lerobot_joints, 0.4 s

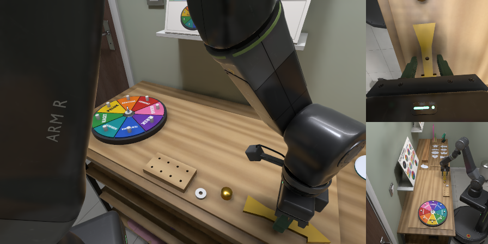R joints -1 40 99 0 40 -124, 498 -57 34, 0 0 -100, 82 58 0, 46. Torso joints 405. Base. Camera 241 -153 444, 30 73 -61, 91 -41 -5
{"j1.pos": -1.1, "j2.pos": 40.5, "j3.pos": 99.2, "j4.pos": 0.2, "j5.pos": 40.4, "j6.pos": -124.2, "grip.pos": 42, "t1.pos": 405.0, "forward.pos": 0.0, "left.pos": 0.0, "turn_left.pos": 0.0}

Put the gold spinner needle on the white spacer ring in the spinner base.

{"j1.pos": -1.1, "j2.pos": 41.7, "j3.pos": 99.4, "j4.pos": 0.2, "j5.pos": 39.0, "j6.pos": -124.2, "grip.pos": 42, "t1.pos": 405.0, "forward.pos": 0.0, "left.pos": 0.0, "turn_left.pos": 0.0}
